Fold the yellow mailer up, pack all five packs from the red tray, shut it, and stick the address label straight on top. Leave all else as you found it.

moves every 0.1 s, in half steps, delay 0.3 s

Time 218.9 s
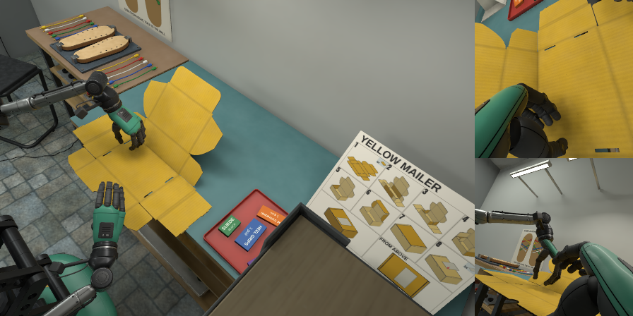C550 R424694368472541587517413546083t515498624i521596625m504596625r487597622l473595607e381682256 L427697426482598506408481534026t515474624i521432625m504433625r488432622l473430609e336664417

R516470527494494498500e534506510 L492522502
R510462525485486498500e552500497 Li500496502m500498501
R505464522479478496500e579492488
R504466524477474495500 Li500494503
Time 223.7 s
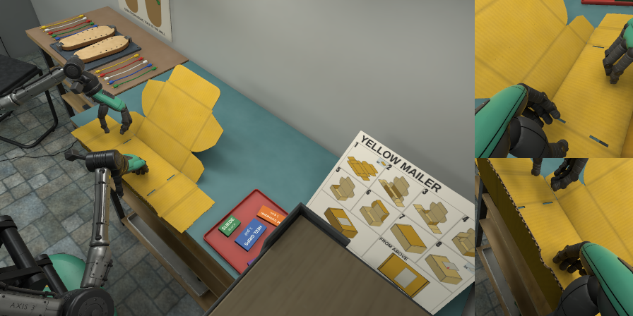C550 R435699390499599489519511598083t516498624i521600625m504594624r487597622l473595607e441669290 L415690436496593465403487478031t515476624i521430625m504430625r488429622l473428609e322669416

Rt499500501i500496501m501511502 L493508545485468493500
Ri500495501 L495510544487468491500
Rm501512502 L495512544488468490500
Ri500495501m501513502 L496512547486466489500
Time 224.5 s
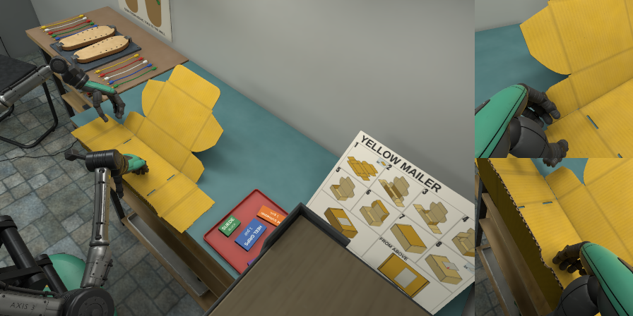C550 R436699390499599489519511598083t515497625i521596625m504594625r487597622l473595607e441669290 L410690452528581448422487438031t515476624i521430625m504430625r488429622l473428609e314674412

Rt500501500m500515501 L566512549492492502500
Rm501515501 L572512510
Ri500501500 L556510464502500501500
L517504444510500495500
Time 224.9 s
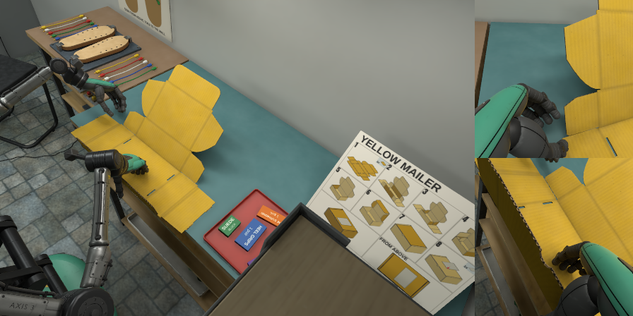C550 R435699390499599489519511598082t515497625i521594626m504594625r487597622l473595607e441669290 L411691460543574448435485426031t515476624i521430625m504430625r488429622l473428609e317674412

Rm500517501 L483494444515498488500
Ri500501499m500517500 L478478446515500488500
R498528499 L492466445512500489500
Ri500501500m501518500 L511462445508502491500
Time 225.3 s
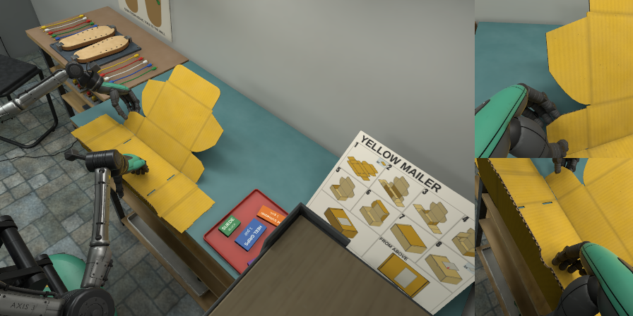C550 R436699390499599490519510598082t515498625i521595626m504594625r487597622l473595607e441668290 L423693458544574449436486425031t515476624i521430625m504430625r488429622l473428609e323674411

L516468446505502496500i500502500
L480488449504502498500
Rm500519499 L435508454502502497500i500503500
Rt501500500 L409516456502502497500
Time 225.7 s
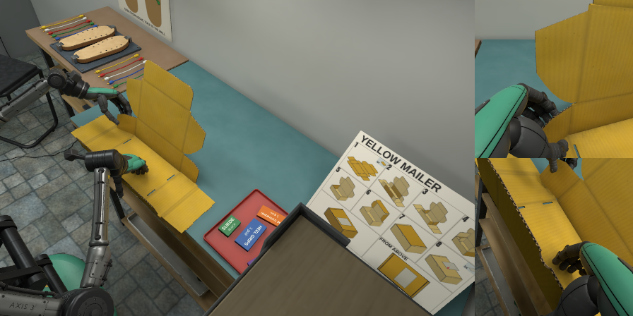C550 R435699390499599489519511598082t515498625i521596625m504594625r487597622l473595607e441669290 L420686446551574456436499423032t515476624i521428625m504430625r488429622l473428609e314680403

L399524464503500499500m500507498r500503499e403510440
L400532481504502498500i500501500m499510498r500507499e407500438
L408542491504502498500i500499500m499514497r500509498
L444538469505502496500r500504499
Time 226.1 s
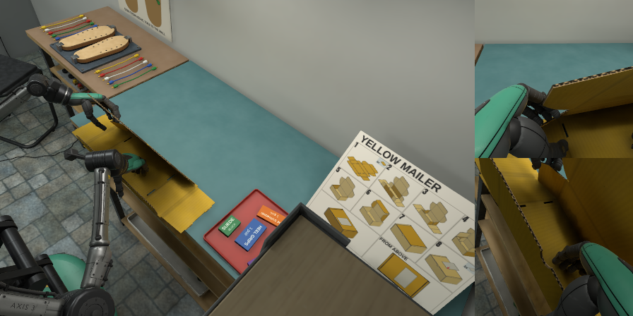C550 R436698390499600490519510598084t515498625i521596626m504596625r487597622l473595607e442668290 L410684435554574459436504423035t515476624i521430626m504422627r488424623l473428609e302683395

Rt499504500i500499500m499504500r500497500l499500500 L486518451506500494500m500501500r499500500
Rt499510501i500496501m499498501 L529506466m500497501r500499501
Rt500514501i500493501m500495501 L556502498
Rt500509501i500495501m500496502 L565500520493502507500
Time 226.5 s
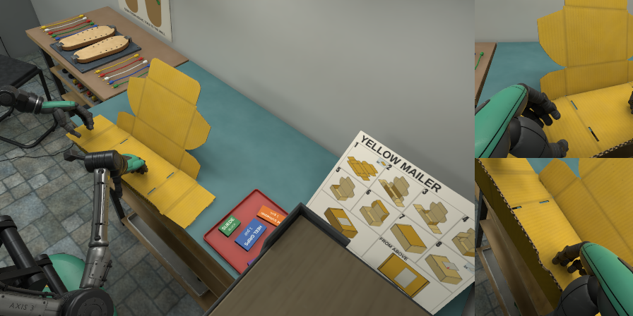C550 R435699390499600490519510598087t516497624i521596626m505603625r487597622l473595607e441669289 L391690430557574463436511424029t515476624i521431625m504433625r488431621l473428609e284682382

Rt500504500i500495500m500495501r500498500l500499500 L565502528485502512500
Rt500499500r500497500 L569504515479500518500
Rt500497500r500497500l500499500 L570508498477498521500
Rt500497500i500498500 L569508478478498519500
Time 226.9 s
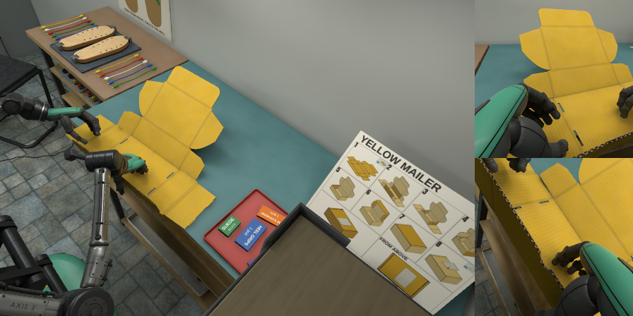C550 R435699390499600490519510598074t515508625i521594626m505601624r488594622l472594608e441669290 L400690427556574463436511424031t515476624i521430625m504430625r488430622l473428609e290685382

Rt500497499 L561508463479500518500
Rt500498499i500499500 L547508449479500518500
Rt500498499m499498501 L532508442479500518500
L518506461486500510500
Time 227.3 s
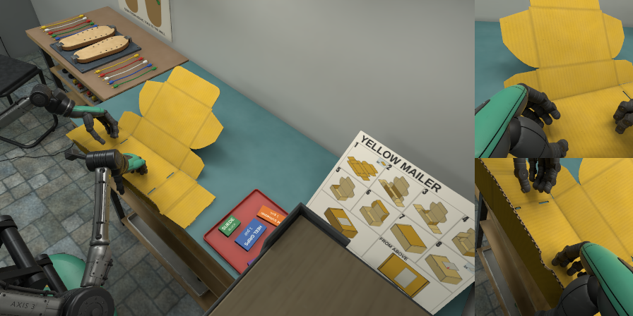C550 R435699391498599490519510598076t515506625i521593625m505600624r488591622l473589609e441669290 L414691426546574451436489424031t515476624i521430625m504430625r488430622l473428609e307685392

L503502492496500502500
Rt500499500 L472498529508500495500
L446494558515500488500
L437494569517500485500
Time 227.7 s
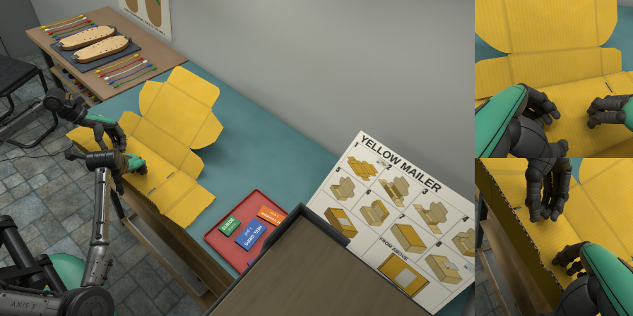C550 R435699390498599490519510598079t515503624i521594625m505601624r488591622l473588609e441669290 L421692415538571441438472427031t515476624i521430625m504430625r488430622l473428609e316685392

L442498565516500486500
L465500540510500492500
L490502515
L502502504
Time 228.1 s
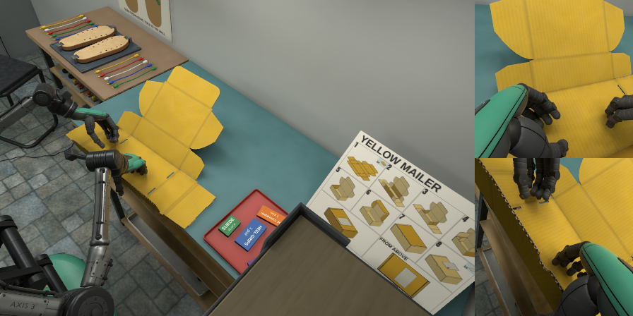C550 R435699390498599490519510598080t515502624i521594625m504601624r488591622l473588609e441669290 L412691425544573447437483425031t515476624i521430625m504430625r488430622l473428609e307685393

hold
hold
hold
L503502502
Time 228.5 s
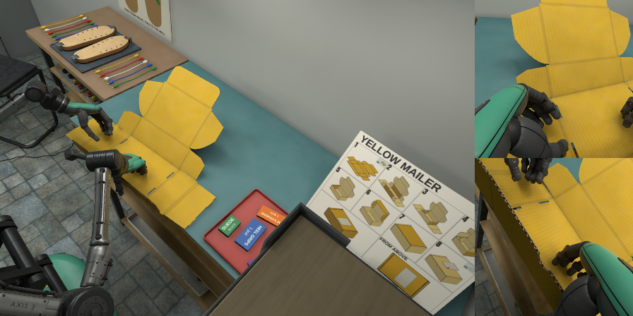C550 R435699390498599490518510598080t516502624i521594625m504601624r488591622l473588609e441669290 L407691430546574451436489424031t515476624i521430625m504430625r488430622l473428609e302684393

L505504503
hold
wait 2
R502524494486500503500t500504501i500497501m500496502 L496500514490488501500
R503524495485500505500t500507501i500495501 L488498526481478500500
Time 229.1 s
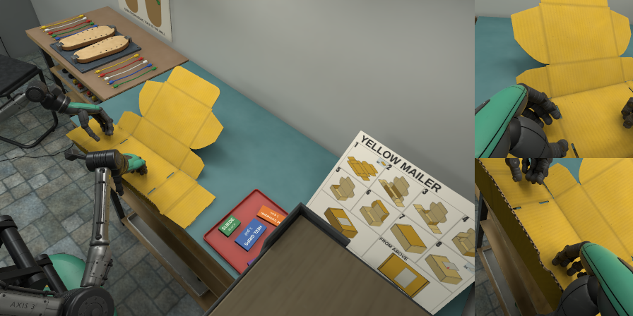C550 R435699390498599490518510598080t516502624i521594625m504601624r488591622l473588609e441669290 L407692430546574451436489424031t515476624i521430625m504430625r488430622l473428609e303684393

R503524495484500506500 L485496531477474499500e509508487
R502524497484500506500t500507500i500494500m499495501 L485496531477472499500
R500524496484500506500 L486498529478472500500
R500524493484500506500t500505500i500494501m500494502r500497500l499501500 L487498527478472500500
